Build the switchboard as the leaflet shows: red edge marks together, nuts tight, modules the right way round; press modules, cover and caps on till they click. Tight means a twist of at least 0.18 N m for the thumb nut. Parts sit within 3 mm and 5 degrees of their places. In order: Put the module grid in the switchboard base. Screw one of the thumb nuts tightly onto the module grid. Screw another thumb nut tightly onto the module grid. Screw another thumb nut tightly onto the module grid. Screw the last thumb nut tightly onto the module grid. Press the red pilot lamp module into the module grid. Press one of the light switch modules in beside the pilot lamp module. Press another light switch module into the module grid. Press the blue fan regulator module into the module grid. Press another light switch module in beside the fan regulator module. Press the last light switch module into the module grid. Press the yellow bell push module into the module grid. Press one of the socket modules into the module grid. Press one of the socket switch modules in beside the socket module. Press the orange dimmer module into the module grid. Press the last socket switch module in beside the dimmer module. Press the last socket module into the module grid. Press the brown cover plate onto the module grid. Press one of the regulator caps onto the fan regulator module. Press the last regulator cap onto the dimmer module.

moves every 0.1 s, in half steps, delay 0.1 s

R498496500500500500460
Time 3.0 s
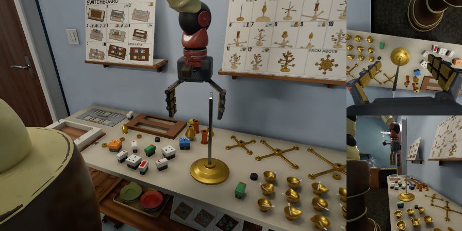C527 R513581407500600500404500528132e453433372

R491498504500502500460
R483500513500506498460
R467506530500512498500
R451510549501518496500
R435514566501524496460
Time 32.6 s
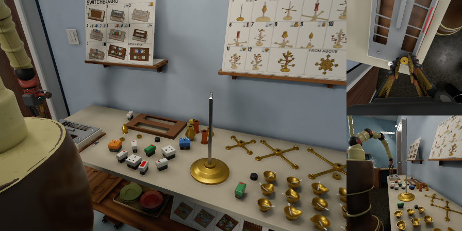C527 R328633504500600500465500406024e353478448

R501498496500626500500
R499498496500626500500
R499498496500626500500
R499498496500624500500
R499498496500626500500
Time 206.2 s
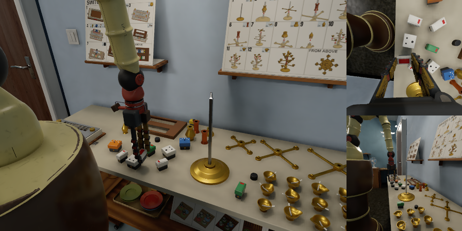C527 R463622427500600500532500595044e448452406

R446466542
R426480560500502500500
R412492572500502502500
R405498574500504502500
R403498574
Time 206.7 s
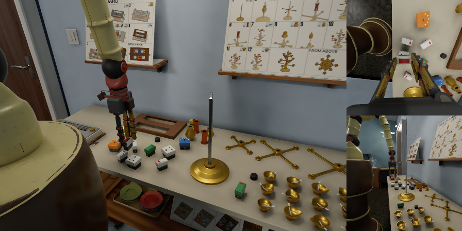C527 R444617442501600499535501594044e431448412

R403494574504502503500
R405494574504504503500
R405494574
R405496574
R406496577502502502500
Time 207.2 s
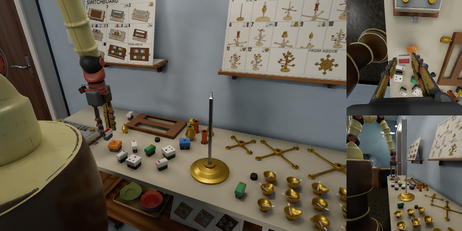C527 R419616461501600499537500593044e414450421

R407500575502504502500
R405500572502504502500
R405498574502504502500
R405498576
R406498579502502502500
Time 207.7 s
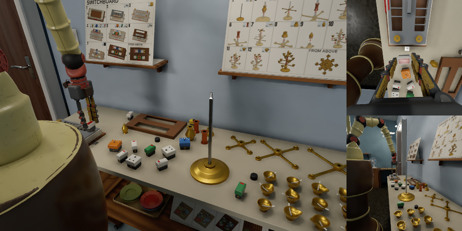C527 R397616479501600499539500592044e402454427

R406496577502502502500
R407494575502504502500
R407496573502504502500
R408498577
R408498577502502502500
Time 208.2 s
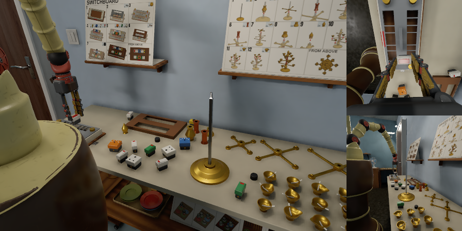C527 R372616498501600499542501591044e388463435

R409498573502504502500
R413500566
R418502559
R438510544502502500500
R459516530
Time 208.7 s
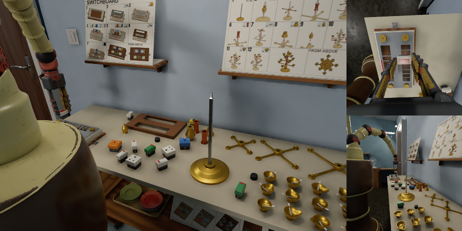C527 R348618517500600499544501590044e374478443

R485516515
R497510505504500503500
hold
hold
hold
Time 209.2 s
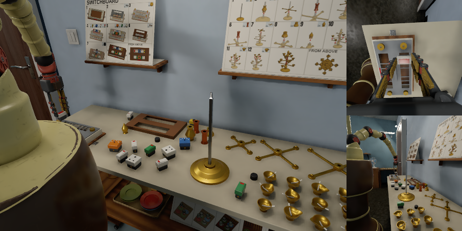C527 R345621519499600500544500590044e373482444

hold
hold
hold
R503496496
R505494495
hold
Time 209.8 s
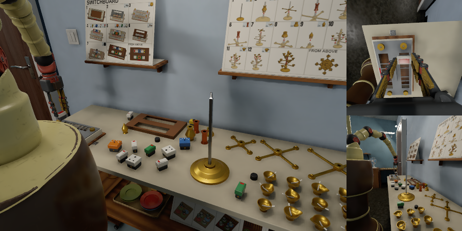C527 R345621519500600500544500590044e373482444

hold
hold
hold
R500500498
R500504498
R501512496
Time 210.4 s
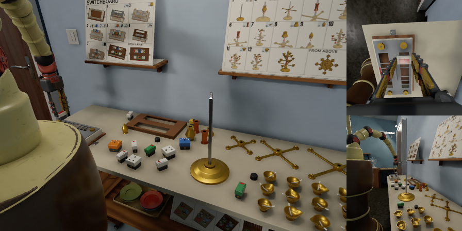C527 R346621519500600500544500590044e373482444

R501518496
R503526496
R502528498
R502530498
R502526498
